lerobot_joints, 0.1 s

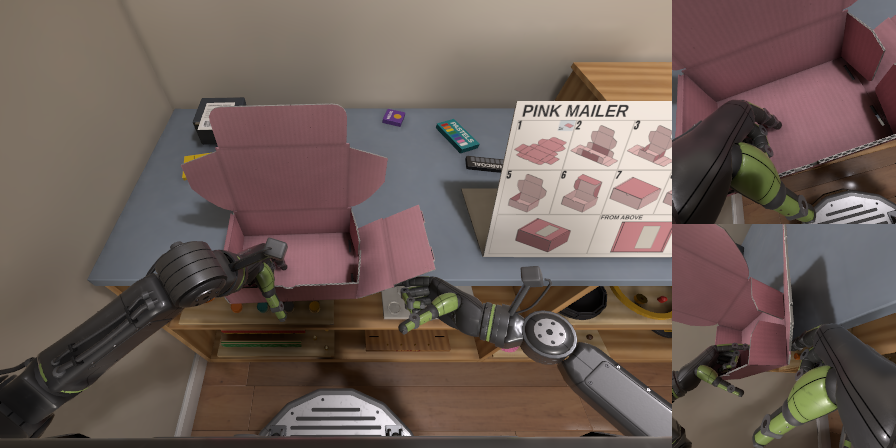R joints -20 50 -18 120 107 -30 34, 301 -102 59, -14 99 -2, 87 11 -47, 72, tips 15 -12 123, 13 106 123, 6 44 74, -10 41 66, -21 39 59. L joints 15 39 -41 133 27 -85 72, 345 99 27, -16 -37 -91, -97 -10 21, 70, tips 16 13 123, 15 -101 125, 6 -44 75, -10 -40 66, -21 -39 60. Torso joints 352. Base. Head 0 54. Camera 92 -2 571, 59 0 -81, 0 -100 0
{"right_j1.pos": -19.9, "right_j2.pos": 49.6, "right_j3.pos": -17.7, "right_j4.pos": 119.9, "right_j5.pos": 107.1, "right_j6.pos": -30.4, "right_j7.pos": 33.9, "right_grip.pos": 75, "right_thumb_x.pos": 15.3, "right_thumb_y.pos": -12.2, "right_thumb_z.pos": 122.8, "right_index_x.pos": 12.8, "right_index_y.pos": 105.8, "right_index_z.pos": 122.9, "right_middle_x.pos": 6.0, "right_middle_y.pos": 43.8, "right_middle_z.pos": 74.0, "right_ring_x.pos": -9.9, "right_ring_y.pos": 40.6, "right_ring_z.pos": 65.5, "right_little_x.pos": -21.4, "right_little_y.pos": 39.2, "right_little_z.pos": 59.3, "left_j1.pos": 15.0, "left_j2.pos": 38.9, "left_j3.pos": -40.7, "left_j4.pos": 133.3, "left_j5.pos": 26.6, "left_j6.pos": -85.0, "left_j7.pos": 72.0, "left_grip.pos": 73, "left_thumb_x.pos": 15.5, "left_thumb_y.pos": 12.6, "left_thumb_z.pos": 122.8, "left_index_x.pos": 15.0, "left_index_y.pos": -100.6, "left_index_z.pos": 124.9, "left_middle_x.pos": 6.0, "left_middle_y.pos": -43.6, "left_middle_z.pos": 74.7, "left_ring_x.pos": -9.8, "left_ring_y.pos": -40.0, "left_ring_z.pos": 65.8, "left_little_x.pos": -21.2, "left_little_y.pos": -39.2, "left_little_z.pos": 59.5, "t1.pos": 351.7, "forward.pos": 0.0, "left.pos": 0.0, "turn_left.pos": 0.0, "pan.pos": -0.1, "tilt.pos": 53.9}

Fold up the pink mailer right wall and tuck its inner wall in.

{"right_j1.pos": -14.2, "right_j2.pos": 52.1, "right_j3.pos": -21.3, "right_j4.pos": 122.0, "right_j5.pos": 103.3, "right_j6.pos": -31.7, "right_j7.pos": 40.1, "right_grip.pos": 74, "right_thumb_x.pos": 14.9, "right_thumb_y.pos": -12.5, "right_thumb_z.pos": 122.7, "right_index_x.pos": 16.8, "right_index_y.pos": 104.8, "right_index_z.pos": 123.9, "right_middle_x.pos": 6.0, "right_middle_y.pos": 43.9, "right_middle_z.pos": 73.8, "right_ring_x.pos": -10.0, "right_ring_y.pos": 40.6, "right_ring_z.pos": 65.3, "right_little_x.pos": -21.1, "right_little_y.pos": 39.3, "right_little_z.pos": 59.1, "left_j1.pos": 15.0, "left_j2.pos": 38.6, "left_j3.pos": -40.9, "left_j4.pos": 131.8, "left_j5.pos": 28.9, "left_j6.pos": -85.6, "left_j7.pos": 71.7, "left_grip.pos": 57, "left_thumb_x.pos": 15.5, "left_thumb_y.pos": 12.4, "left_thumb_z.pos": 122.9, "left_index_x.pos": 13.5, "left_index_y.pos": -91.4, "left_index_z.pos": 126.4, "left_middle_x.pos": 6.0, "left_middle_y.pos": -43.5, "left_middle_z.pos": 74.8, "left_ring_x.pos": -9.9, "left_ring_y.pos": -40.0, "left_ring_z.pos": 66.2, "left_little_x.pos": -20.5, "left_little_y.pos": -39.3, "left_little_z.pos": 59.1, "t1.pos": 351.4, "forward.pos": 0.0, "left.pos": 0.0, "turn_left.pos": 0.0, "pan.pos": -0.3, "tilt.pos": 53.8}
